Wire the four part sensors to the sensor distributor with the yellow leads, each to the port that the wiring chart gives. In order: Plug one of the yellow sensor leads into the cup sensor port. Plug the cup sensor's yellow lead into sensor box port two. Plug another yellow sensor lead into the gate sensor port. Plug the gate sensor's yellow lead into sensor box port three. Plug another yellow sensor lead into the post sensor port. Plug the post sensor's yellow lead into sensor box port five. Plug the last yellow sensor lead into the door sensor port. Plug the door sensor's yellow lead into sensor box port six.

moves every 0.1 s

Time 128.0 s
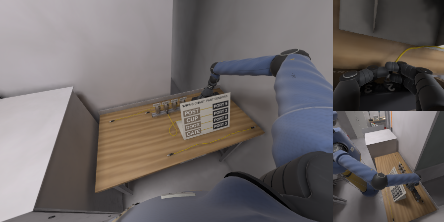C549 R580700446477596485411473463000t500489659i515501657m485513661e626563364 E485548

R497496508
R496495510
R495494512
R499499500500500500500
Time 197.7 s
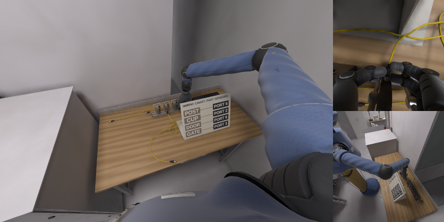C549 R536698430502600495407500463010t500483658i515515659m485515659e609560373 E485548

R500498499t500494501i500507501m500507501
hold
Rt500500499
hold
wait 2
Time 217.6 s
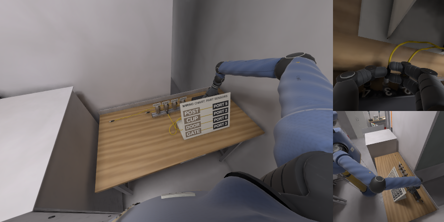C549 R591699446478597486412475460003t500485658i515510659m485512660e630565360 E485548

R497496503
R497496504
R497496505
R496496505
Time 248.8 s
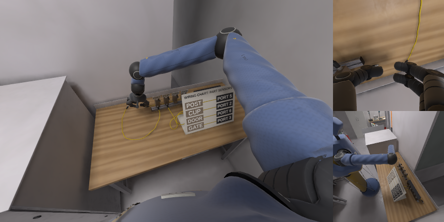C549 R440663408479592532402478499024t500476658i515522660m485522660e564550385 E485548

R455499529489507496500e442504502
R457499531487507494500e435503499
R461500529487507493500e433504495
R465502527489506493500e433506492
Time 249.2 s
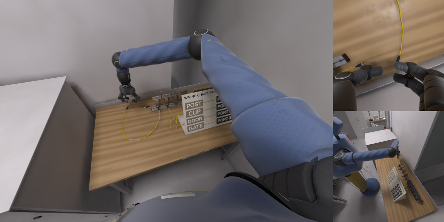C549 R423664420490598514401488513024t500476658i515522660m485522660e537550384 E485548

R470506523490505493500e432511488
R474508521492505494500e433511485
R478518516493504495500e435513482
R485520511496503496500e446509483
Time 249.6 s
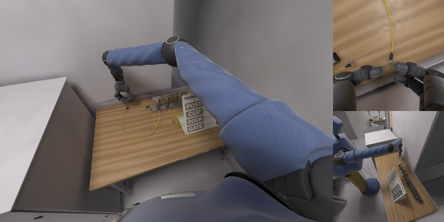C549 R413671429499600501402499520024t500476658i515522660m485522660e509554378 E485548

R491520506e466514488
R497509503501501499500e482509494
hold
hold
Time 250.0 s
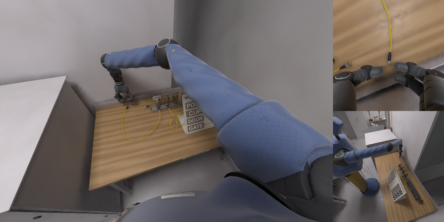C549 R412675430501600500402501521024t500476658i515522660m485522660e501557375 E485548

hold
R498509494500501500500
R497518491500503500500
R497524489500504501500
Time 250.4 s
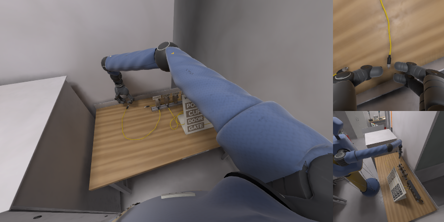C549 R411680428500600500403500524024t500476658i515522660m485522660e501560375 E485548

R498525490500504501500
R499522493
R499517495
R500512497
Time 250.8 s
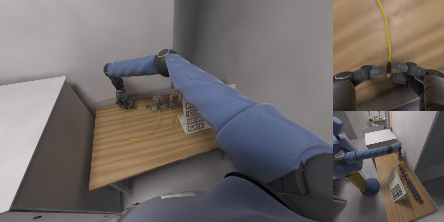C549 R410689426500600500404500527024t500476658i515522660m485522660e500566375 E485548

R500510498
R500507499
R499505499
R499504499
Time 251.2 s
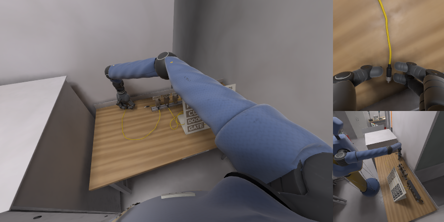C549 R410693426500600500404500527024t500476658i515522660m485522660e500569374 E485548

R500503498
R500501498
hold
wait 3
Rt500505500i500496500m500495500
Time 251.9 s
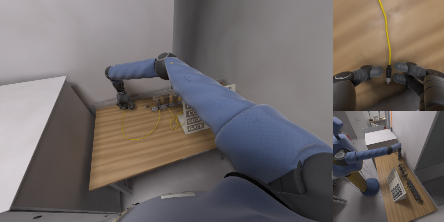C549 R410693426499600500404499527024t500476658i515522660m485522660e500570374 E485548

hold
Rt500505500i500496500
Ri500496500m500496500
Rt500503501i500496501m500496501
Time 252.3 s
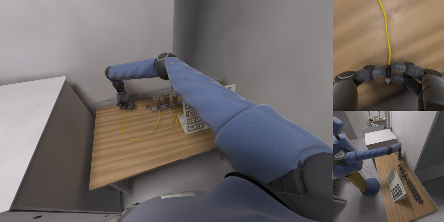C549 R410694426500600500404500527013t500482658i515517659m485516660e500570374 E485548

Ri500496501m500496501
Rt500503500i500496500m500495500
Rt500499500i500495500m500501500
Ri500495500
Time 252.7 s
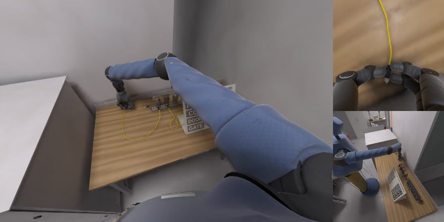C549 R410693426500600500404500527008t500483659i515512660m485514660e500570374 E485548

Rt500500499i500501500m500499500
Rt500504498i500499499m500496499
R501500499t500507497i500497498m500493498
Rt500509496i500494497m500492497
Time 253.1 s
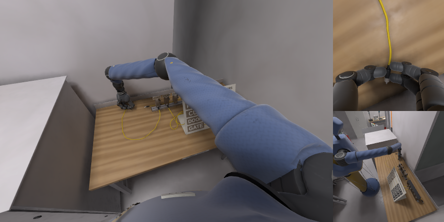C549 R410694426500600500404500527006t500484658i515512659m485513660e500570374 E485548

hold
Rt500508496m500493497
Rt500508496i500493497
hold
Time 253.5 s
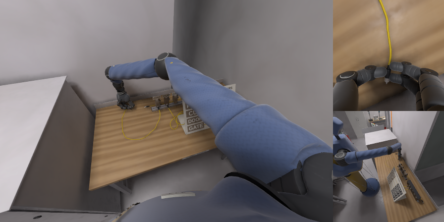C549 R410694426500600500404500527005t500485658i515511659m485513660e500570374 E485548

hold
R501490499
R502480499500499500500
R504471499500495502500
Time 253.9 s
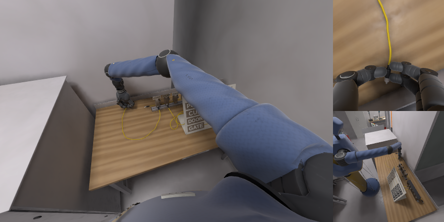C549 R411688426499600500403499525005t500485658i515511660m485513660e502567375 E485548

R507467498501492503500
R512468496501492503500
R516471491501492503500
R524473483503492503500
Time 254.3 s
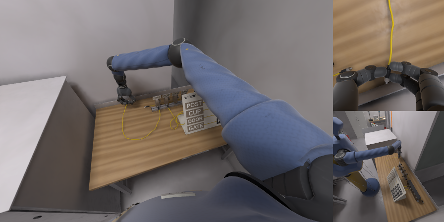C549 R417675424494600503401494513005t500485658i515511660m485513660e516558380 E485548

R530472476504493503500
R535471471504494502500e555476510
R537472469505494502500e552475506
R537473467505495502500e550479503
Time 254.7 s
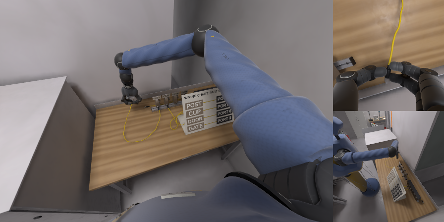C549 R432663411489599511401489502005t500485658i515511660m485513660e540546385 E485548

R539476466504496501500e548484501
R539475467504496501500e546483499
R539476468505496501500
R540478468505495500500
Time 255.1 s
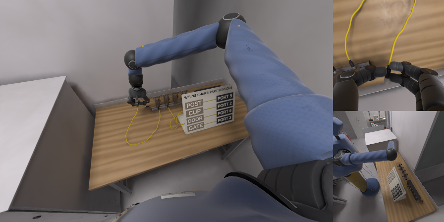C549 R449652398486597519401487495005t500485658i515511660m485513660e562538384 E485548

R541477471504495499500
R543479474504495497500
R546480479505494496500e537482491
R549484486504492494500e535483490
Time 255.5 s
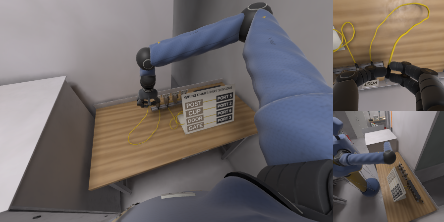C549 R469644388487596526402491485005t500485658i515511660m485513660e579531381 E485548

R550487495503491491500e531480489
R550494507502490487500e519470489
R548499519501490485500e511474491
R545502526500491484500e507483494
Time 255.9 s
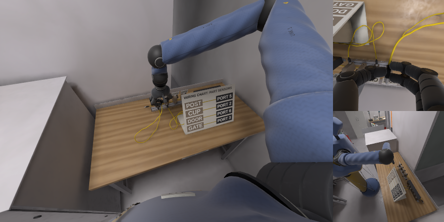C549 R491643393500596528405509470005t500485658i515511660m485513660e589520376 E485548

R545504528500492484500e500476493
R546502528501493485500e500476493
R546500527502494486500e505488495
R546500526502495487500e509498497
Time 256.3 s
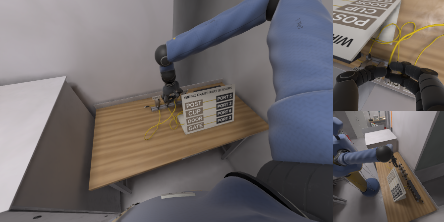C549 R511644405516594530412528461005t500485658i515511660m485513660e591512373 E485548

R547500526503496488500e511498496
R547499525504496489500e511499496
R548499524503497489500e513501496
R548499524502498490500e518503495
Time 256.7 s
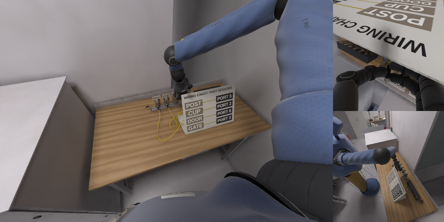C549 R533645417528590534420542457005t500485658i515511660m485513660e597511371 E485548

R548500523501498493500e523507493
R549501523499499495500e531507490
R550503522496500497500e535509488
R550504521493500500500e541518486
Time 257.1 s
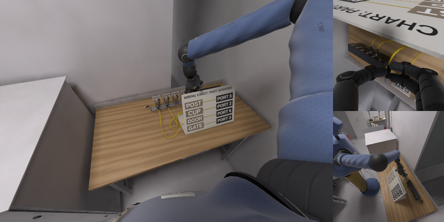C549 R554646427533589531423544454005t500485658i515511660m485512660e609513366 E485548

R550505520491500502500
R551507519490501504500
R550508519488501505500
R550509519486501507500e522516491
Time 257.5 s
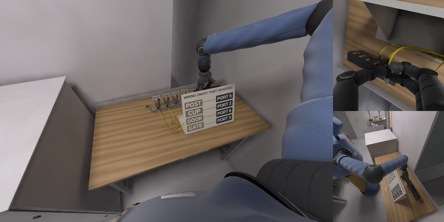C549 R576650436526596514420529448005t500485658i515511660m485512660e625521359 E485548

R549510518485502508500e514515495
R550511517485503509500e507518500
R551513516485503509500e499521506
R550515515486502510500e493523510
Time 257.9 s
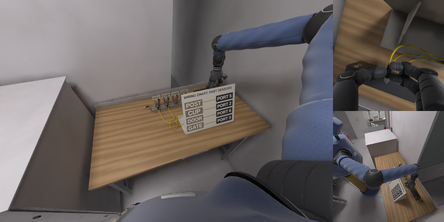C549 R598656443511599490415504447005t500485658i515511660m485512660e629527358 E485548

R547519511488502511500e489527513
R538522505493503512500e495528509
R529524500497503512500e504528502
R519528496502505512500e517534493
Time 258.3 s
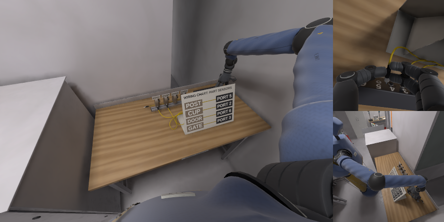C550 R613667445492598480415483451005t500485658i515511660m485512660e629537360 E485548

R510531495505507511500e524540486
R505528499505509509500
R499521503503509506500
R497509504502506503500
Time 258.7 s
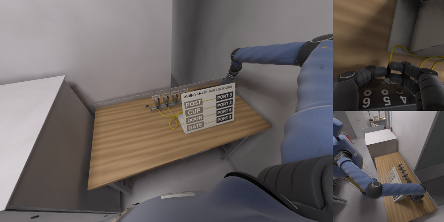C549 R614677446478597486412474460005t500485658i515511660m485512660e637548355 E485548

hold
hold
hold
hold
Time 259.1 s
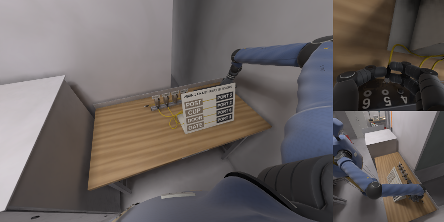C549 R615677447478597487412474461005t500485658i515511660m485512660e639549354 E485548

hold
R497499500t500513493i500490495m500489495
R496499502500501500500t500514492i500489494m500488494
R496498503
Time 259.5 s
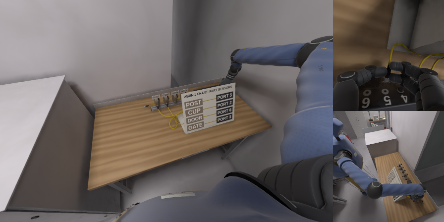C549 R614677448478597487411474462004t500485658i515511660m485512660e638549355 E485548

R497498503500501500500m500488494
R496498503500502500500
R496498503
R496498503500501500500t500514492
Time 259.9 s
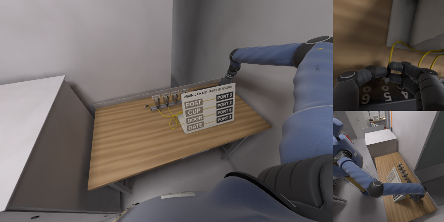C549 R612677450477597487411474463004t500485658i515511660m485512660e636550356 E485548

R497499503500501500500
R498499503
R498498503
R497497504
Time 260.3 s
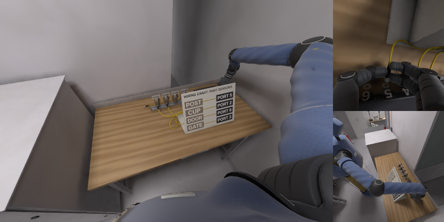C549 R612677452477596487410474464004t500486658i515511660m485512660e634550358 E485548

R497498504
R497498503
R497497503
hold
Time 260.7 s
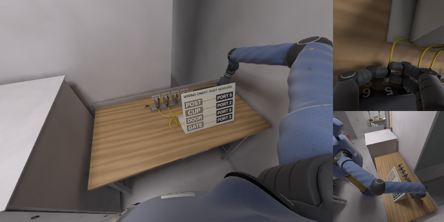C549 R611677453477596487410474464003t500486658i515511660m485512660e632551360 E485548

hold
hold
R498497501
R498496502
R498495503
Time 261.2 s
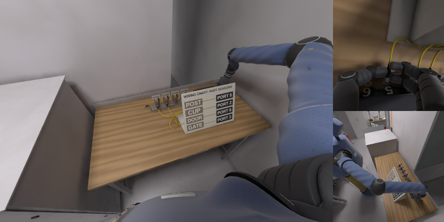C549 R611677454477596487410474464003t500486658i515511660m485512660e631551360 E485548

R497495503
R497496504i500488494m500487493
R497496505
R496495506
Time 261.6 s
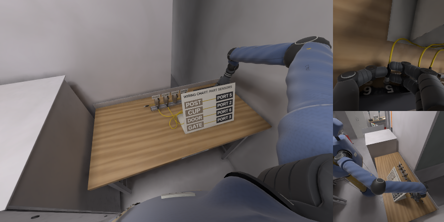C549 R611677455477596487410474464003t500486659i515510660m485512661e630551361 E485548

R496496506
R496496505
R496496506
R496497506
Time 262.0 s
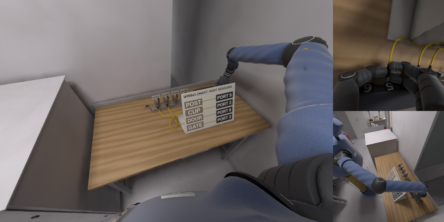C549 R611677456477596487410474465003t500486659i515510660m485512661e629551362 E485548

hold
R497497503
R498497500
R498497498
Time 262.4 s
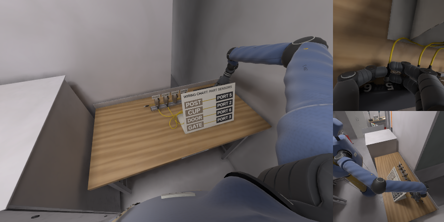C549 R611677456477597487410474464003t500486659i515510660m485512660e629551362 E485548

R499498496
R498498496
hold
hold
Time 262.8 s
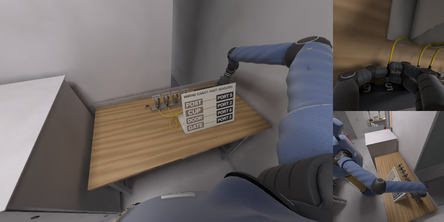C549 R611677454477597487410474464003t500486659i515510660m485511660e631551360 E485548

R499497498
hold
Rt500515490i500488493m500487493
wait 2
Rt500511493i500492495m500491495
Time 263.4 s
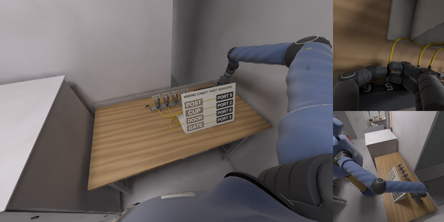C549 R611677454477596487410474464003t500486659i515510660m485511660e631551360 E485548

Rt500502497i500501498m500500498
Rt500493501i500509500m500508500
Rt500491501i500511500m500510500
Rt500491501m500509500
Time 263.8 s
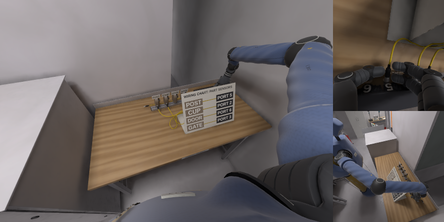C549 R611676454477596487410474464018t500479660i515519660m485519660e631551360 E485548

Rt500497499m500504500
Ri500501500
hold
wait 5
R498497498
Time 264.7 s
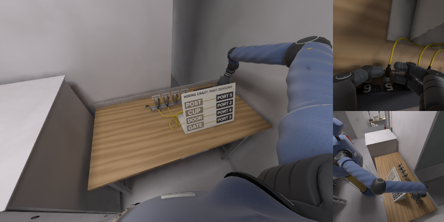C549 R611677454477596487410474464022t500477658i515521660m485521660e631551360 E485548

hold
R499498498
hold
R500497498t500499500i500501500m500501500
R502487498499502499500
R504475496498504498500
